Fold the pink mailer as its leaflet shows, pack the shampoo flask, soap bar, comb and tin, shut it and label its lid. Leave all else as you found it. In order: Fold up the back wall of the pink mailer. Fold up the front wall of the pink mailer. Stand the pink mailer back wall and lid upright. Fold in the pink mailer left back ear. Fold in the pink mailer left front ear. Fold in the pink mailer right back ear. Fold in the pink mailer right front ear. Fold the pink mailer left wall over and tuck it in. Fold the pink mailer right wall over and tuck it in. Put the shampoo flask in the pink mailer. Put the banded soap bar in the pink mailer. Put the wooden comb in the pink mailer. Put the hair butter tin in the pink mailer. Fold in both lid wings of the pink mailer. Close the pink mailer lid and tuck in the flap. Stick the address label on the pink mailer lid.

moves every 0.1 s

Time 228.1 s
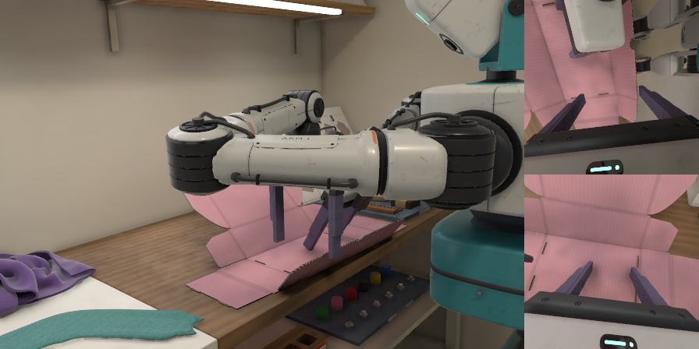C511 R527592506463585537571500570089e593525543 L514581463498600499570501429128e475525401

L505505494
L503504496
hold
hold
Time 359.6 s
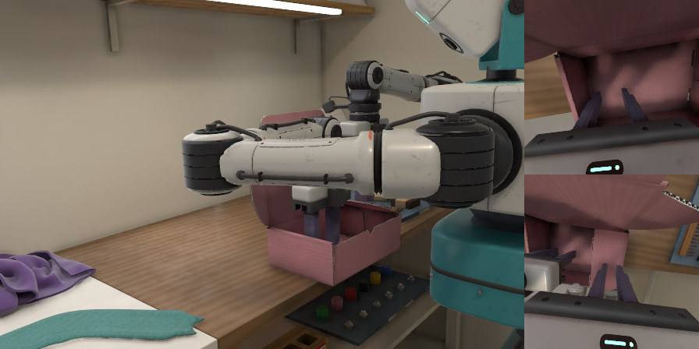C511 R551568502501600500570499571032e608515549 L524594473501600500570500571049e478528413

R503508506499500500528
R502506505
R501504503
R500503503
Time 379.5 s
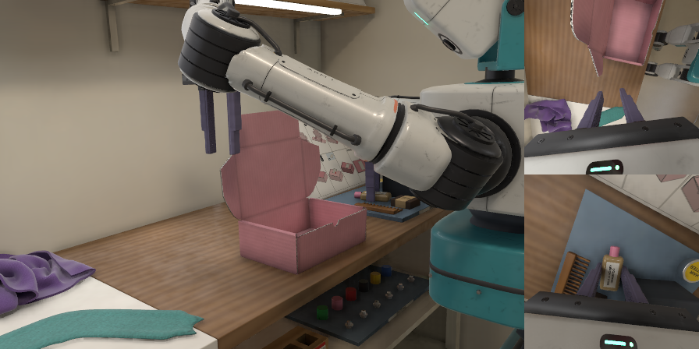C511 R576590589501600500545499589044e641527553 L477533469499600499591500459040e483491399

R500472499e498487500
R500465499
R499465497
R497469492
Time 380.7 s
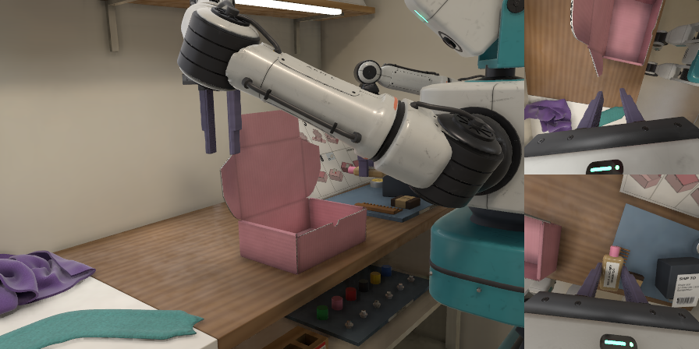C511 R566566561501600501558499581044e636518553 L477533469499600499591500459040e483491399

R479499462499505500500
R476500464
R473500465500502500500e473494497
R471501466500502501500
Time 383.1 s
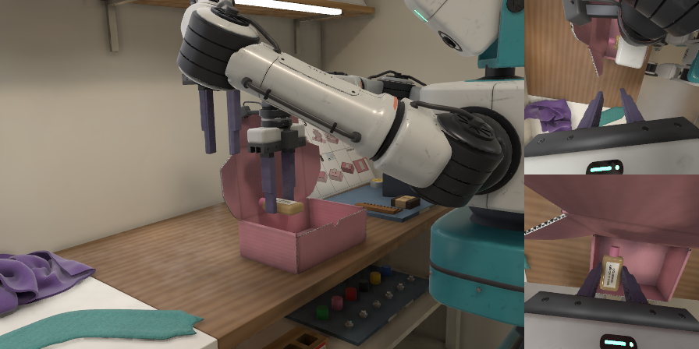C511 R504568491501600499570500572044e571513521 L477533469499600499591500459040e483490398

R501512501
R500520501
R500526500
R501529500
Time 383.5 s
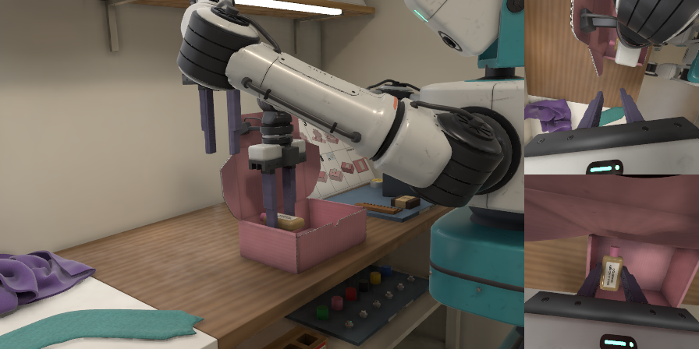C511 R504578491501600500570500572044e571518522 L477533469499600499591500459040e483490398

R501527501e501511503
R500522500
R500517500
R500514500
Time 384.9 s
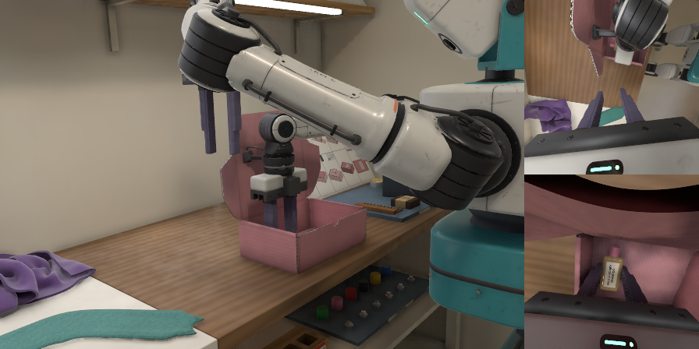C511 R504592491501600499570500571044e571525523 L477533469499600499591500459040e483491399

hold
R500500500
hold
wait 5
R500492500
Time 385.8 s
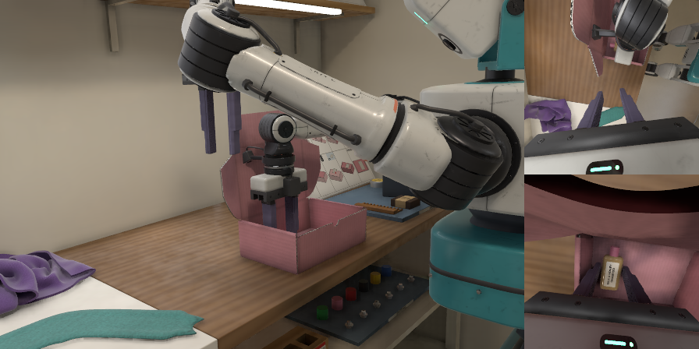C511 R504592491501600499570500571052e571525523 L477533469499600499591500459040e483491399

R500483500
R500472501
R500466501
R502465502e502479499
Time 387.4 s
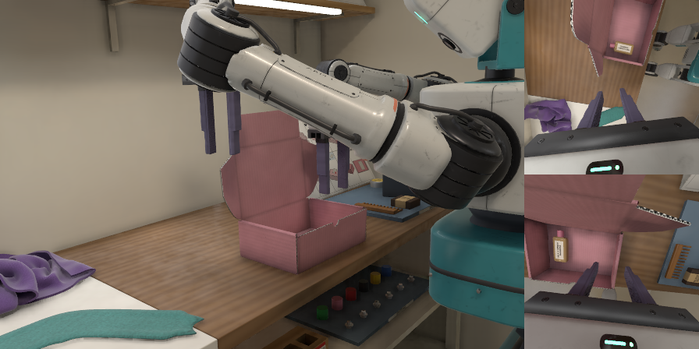C511 R538566521500600500570500571062e607515548 L477533469499600499591500459040e483491399

R535500531e539502512
R535500531
R535501531500500499504
R534503530
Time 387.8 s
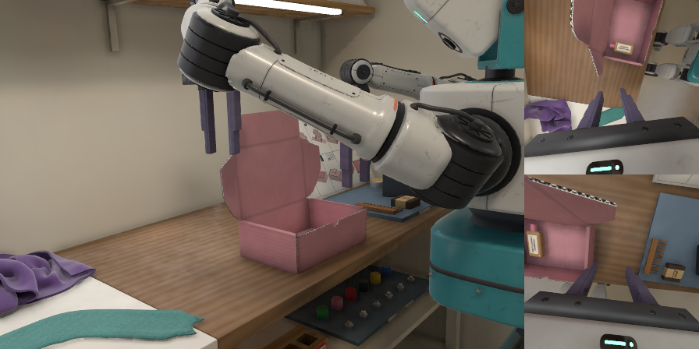C511 R552566533500600500570500571066e625517553 L477533469499600499591500459040e483491398

R533503530
R533504529
R532506528
R531508528e532503497
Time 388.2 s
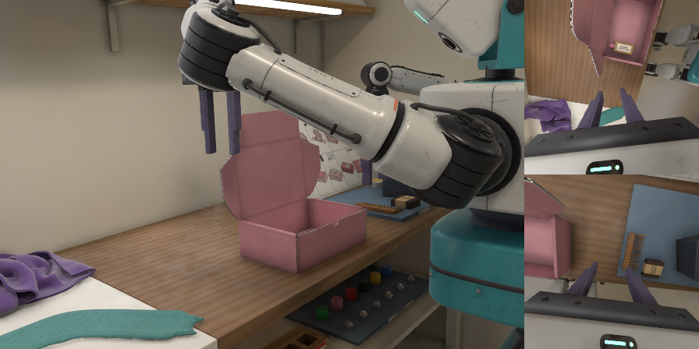C511 R569568548500600499570500571066e641520553 L477533469499600499591500459040e483491399

R530509527
R530510526
R529512525500501499500
R529512524
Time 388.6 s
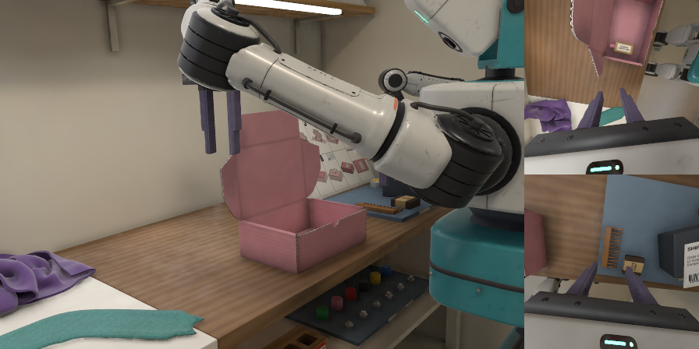C511 R582572559501600499571500571066e654522551 L477533469499600499591500459040e483491398

R528511523
R523509519501501500500
R516507514
R508503507
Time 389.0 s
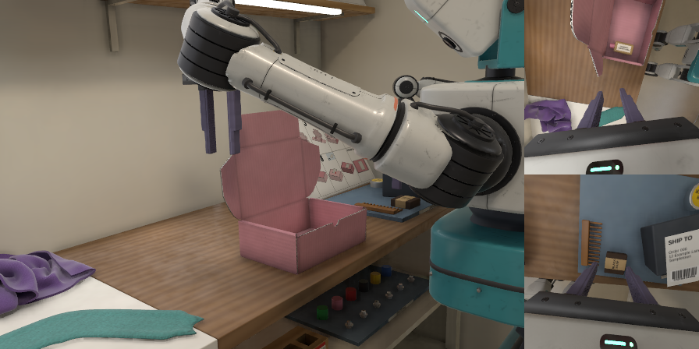C511 R593577568501600500571500570066e663524548 L477533469499600499591500459040e483491398

R503501502
R500500500
hold
hold
R500505500
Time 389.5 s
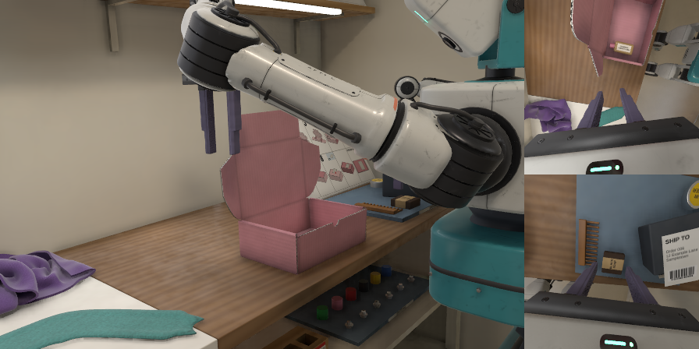C511 R593577568501600500571500570066e663524548 L477533469499600499591500459040e483491398

R501510501
R502516501
R502520501
R501520501
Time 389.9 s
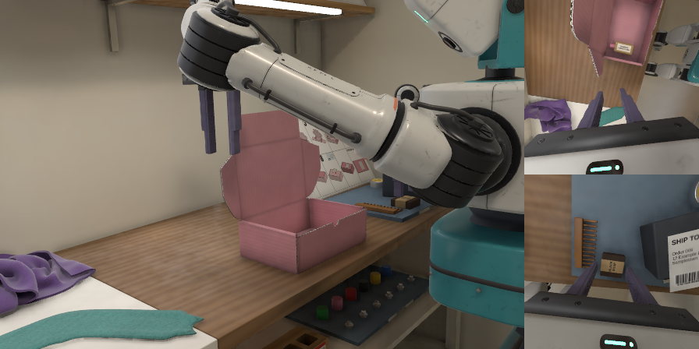C511 R594582569501600500571500570066e664526547 L477533469499600499591500459040e483491398

R500517500
R500513500
R500509500
hold
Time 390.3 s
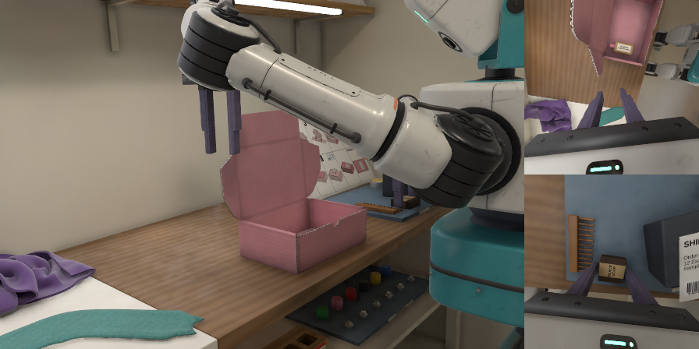C511 R594590569501600500571500570066e665527547 L477533469499600499591500459040e483491398

R500501500
R500500500
hold
R500500500500500500494
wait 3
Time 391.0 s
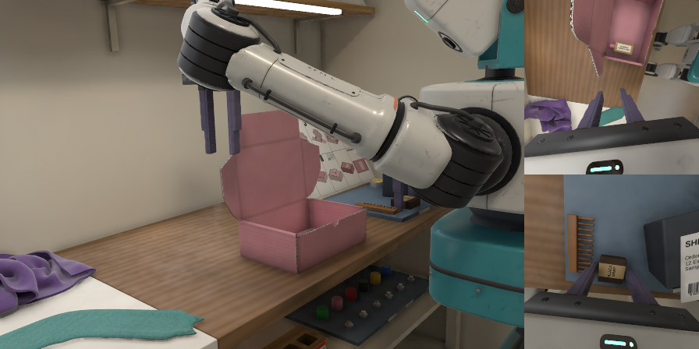C511 R594590569501600500571500570066e665527547 L477533469499600499591500459040e483491398

R500500500500500500494
hold
R500500500500500500494
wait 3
R499492499
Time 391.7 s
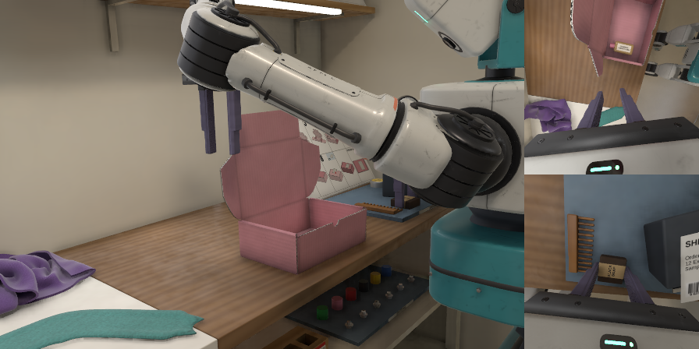C511 R594590569501600500571500570057e665527547 L477533469499600499591500459040e483491398

R498483499
R496474497
R492469495
R486472488e487490505 Le501500500
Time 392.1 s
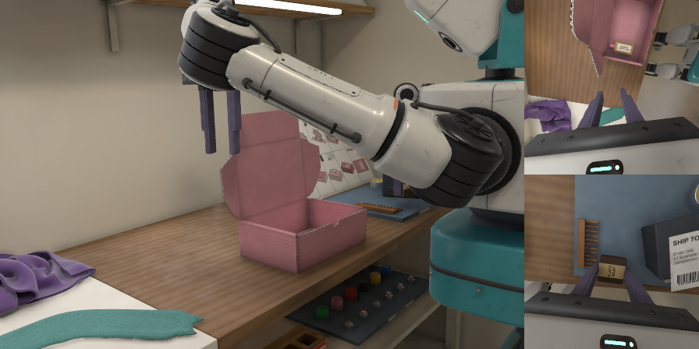C511 R592580567501600500571500570057e663525548 L477533469499600499591500459040e483491398

R480477482500499500500
R474482477
R471486473
R469488471
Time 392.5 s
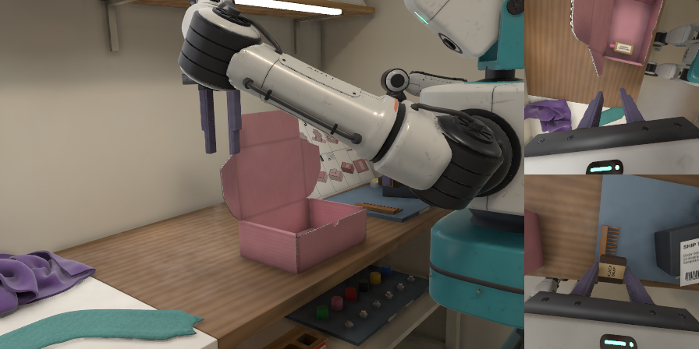C511 R581571558501600500571499571057e653522551 L477533469499600499591500459040e483491399

R468488470499499500500
R468490470
R469492470e468492503
R469495469
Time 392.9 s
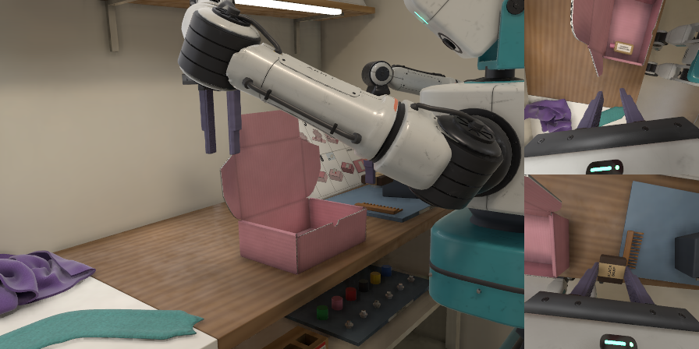C511 R567567544501600500570499571057e638519553 L477533469499600499591500459040e483490398

R469496469
R468498469
R468499469e464493495
R469501469
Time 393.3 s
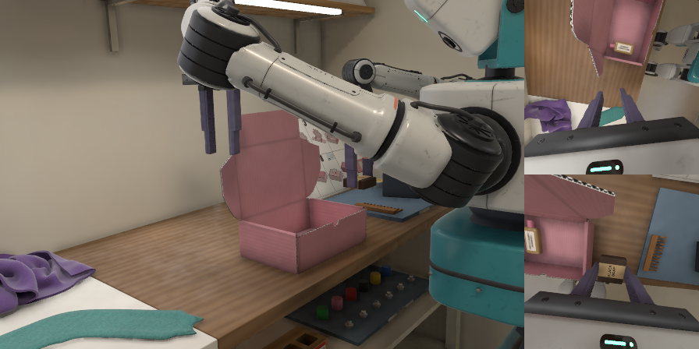C511 R553566531501600500570499571057e622516552 L477534469499600499591500459040e483490398

R470500468
R469500468
R469500468
R469501468
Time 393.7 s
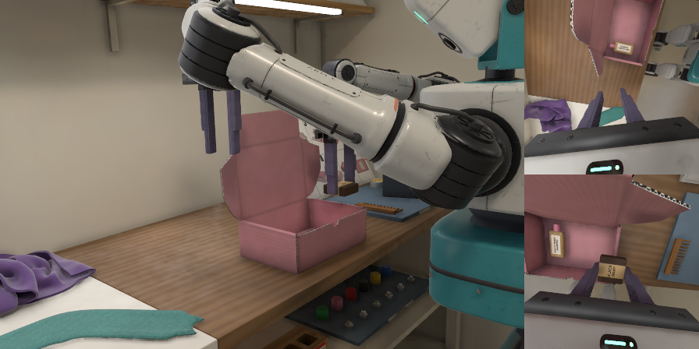C511 R541566518501600500570499571057e605515548 L477533469499600499591500459040e483490399

R469501469e465494482
R468500469
R469500469
R476501475
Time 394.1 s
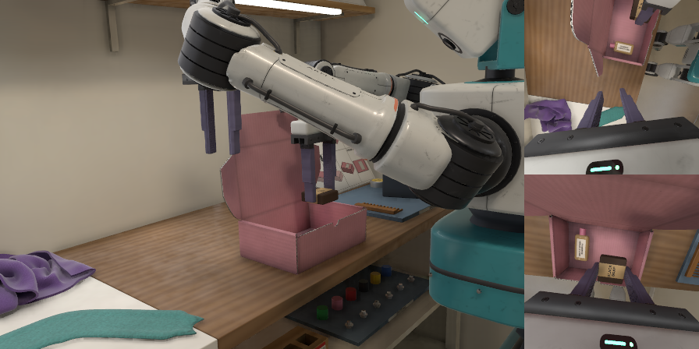C511 R526566504502600499570499571057e589513538 L477533469499600499591500459040e483490399

R483501483
R491500492
hold
hold
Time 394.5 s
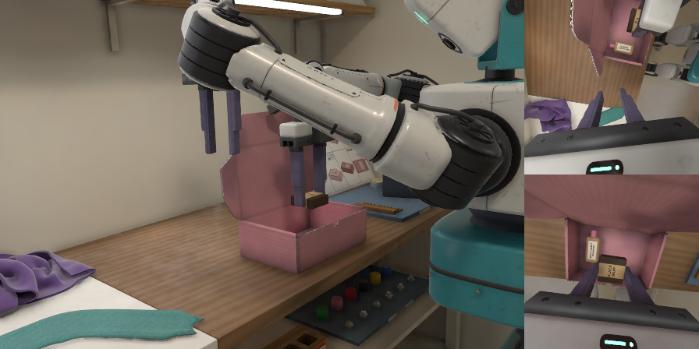C511 R520567498501600499570500571057e584513535 L477533469499600499591500459040e483490399

hold
R500506499
R500514499
R500522500
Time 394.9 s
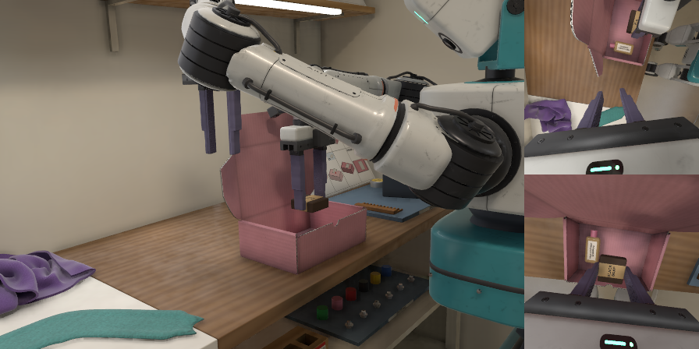C511 R520570498501600500570500571057e584514535 L477533469499600499591500459040e483491398

R500527500
R500530499e500512502
R501529498
R501523499
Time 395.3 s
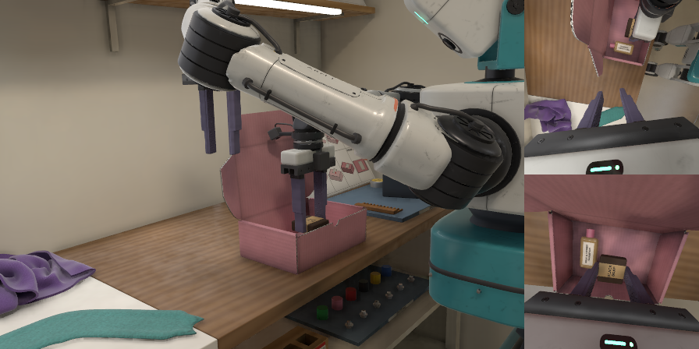C511 R520582497501600500570500571057e584520536 L477533469499600499591500459040e483491398

R500518499
R500515500
R500514500
R500511500
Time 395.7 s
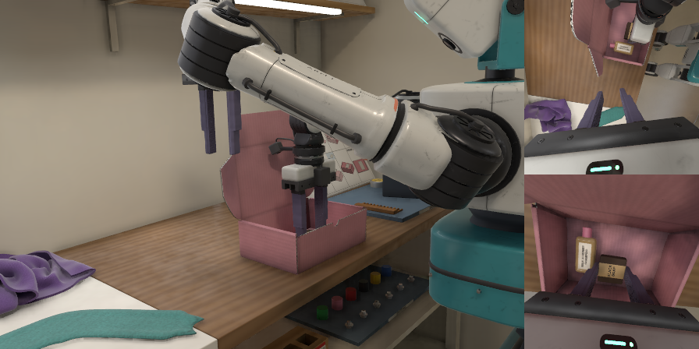C511 R520590497501600499570500571057e584524536 L477533469499600499591500459040e483491398

R500507500
R500503500
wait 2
R500500500500500500515
R500500500500500500507
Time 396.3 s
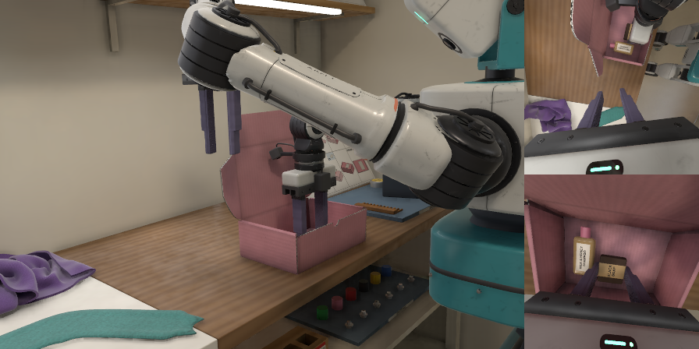C511 R520592497501600499570500571057e584525537 L477533469499600499591500459040e483491398

hold
hold
hold
R500499500500500500494
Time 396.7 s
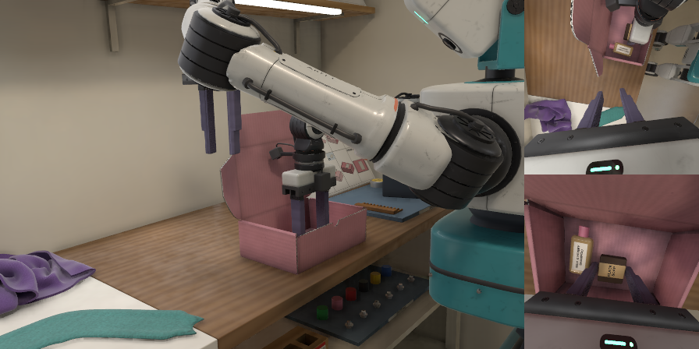C511 R520592497501600499570500571064e584525537 L477533469499600499591500459040e483491398

hold
R500500500
hold
hold
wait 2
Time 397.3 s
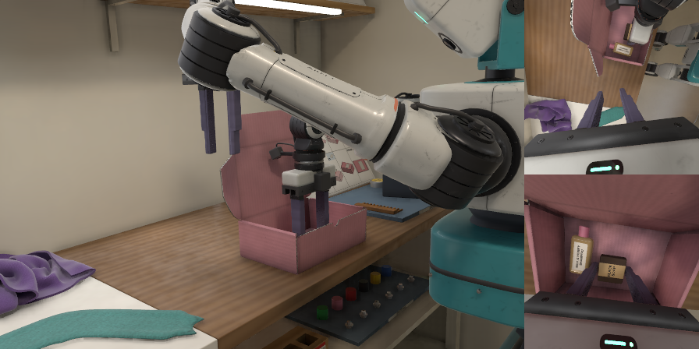C511 R520592497501600499570500571066e584525537 L477533469499600499591500459040e483491399

R500492500500500500503
R501483500
R501472500
R501466501500500500495
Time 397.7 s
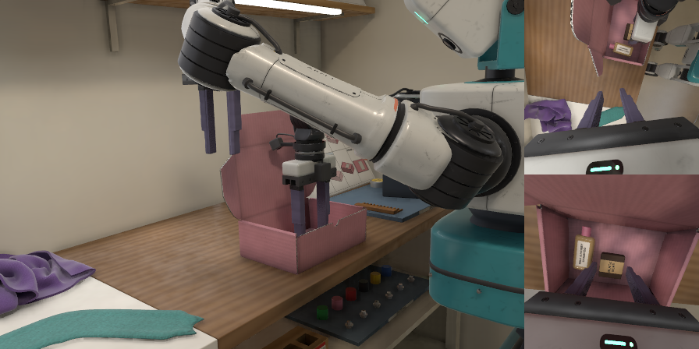C511 R521585497501600499570500571069e584522537 L477533469499600499591500459040e483491399

R501465503e502479499
R504468506
R509473511
R514480518
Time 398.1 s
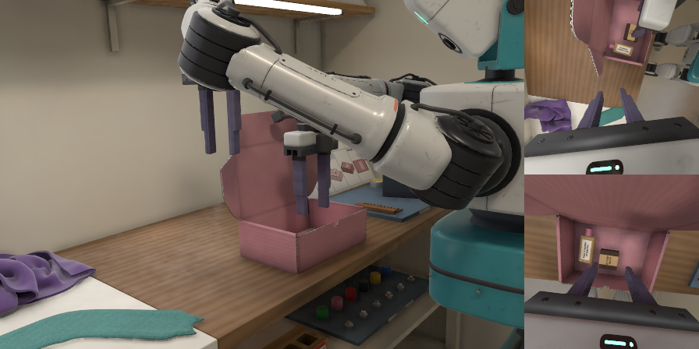C511 R523570500501600499570500571064e587514537 L477533469499600499591500459040e483491398

R520487525
R525493530
R527496533
R528497535
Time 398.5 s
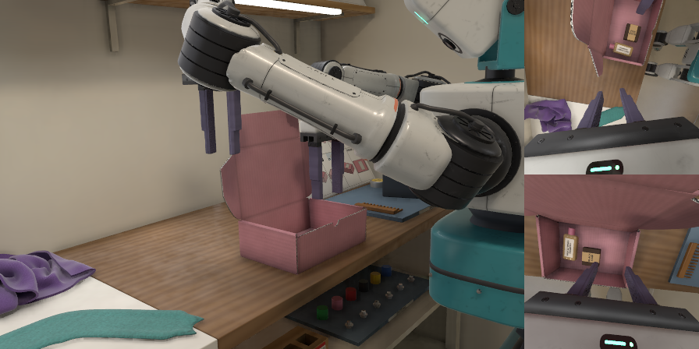C511 R533566513500600499570500571064e599514545 L477533469499600499591500459040e483491398

R529498535e536500515
R530499535
R530501534
R530502534501500499504
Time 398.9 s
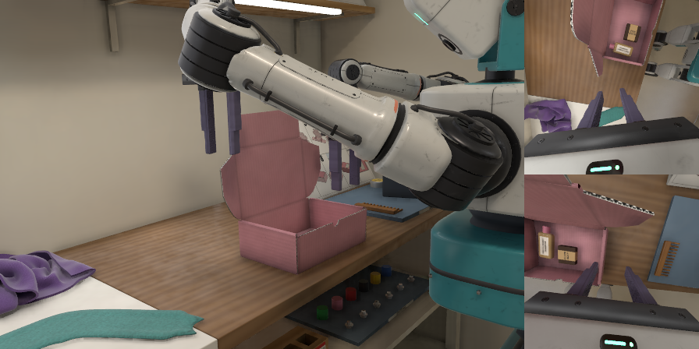C511 R546566528500600499570501571064e616516551 L477533469499600499591500459040e483491399

R531503534
R530503533
R529505532500500500500
R528508532e532504501
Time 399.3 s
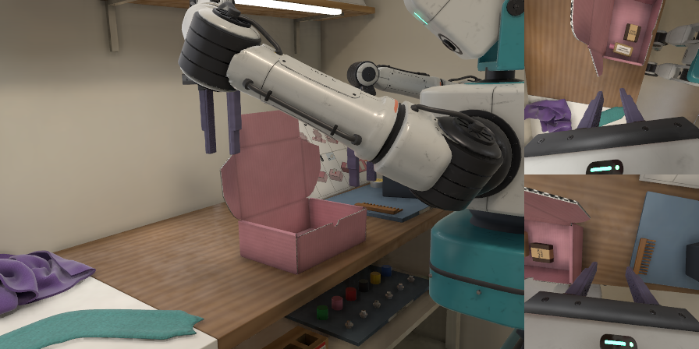C511 R560567543500600500570500571068e632519553 L477533469499600499591500459040e483491399

R525511531
R521514529
R518517528500500499503
R515519526
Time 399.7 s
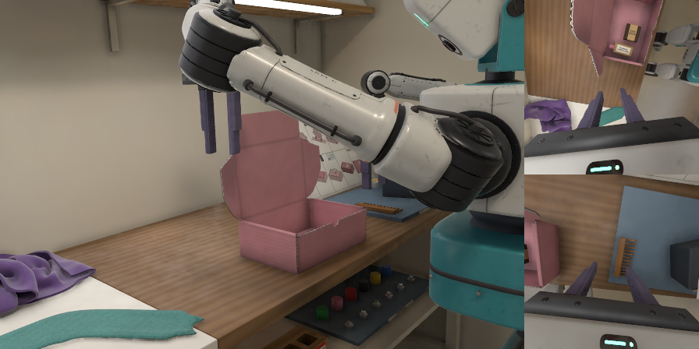C511 R569572554500600499570500571068e643522553 L477533469499600499591500459040e483491399

R511516521
R509512515
R505506508501500500495
hold
